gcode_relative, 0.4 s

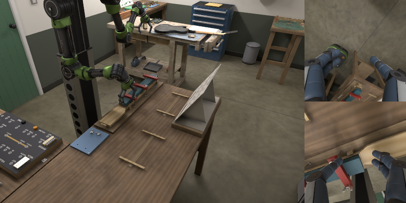R 433 -121 981, 0 -1 -100, -27 -96 1, 70, tips 0 -39 145, 12 48 146, -12 48 147. L 78 700 1148, 0 0 -100, 87 50 0, 71, tips 0 45 145, 12 -43 146, -12 -44 146. Base. Camera 1130 -1087 1787, -39 72 -57, 88 48 2

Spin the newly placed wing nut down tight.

T1 G91 G1 X2.3 Y-0.3 Z17.9 A0.0 B0.0 C0.0 S88.3
T1 M100 (thumb) 0.0 -6.9 -0.8
T2 G91 G1 X0.5 Y0.4 Z-0.3
M100 (base) 0.0 0.1 0.1
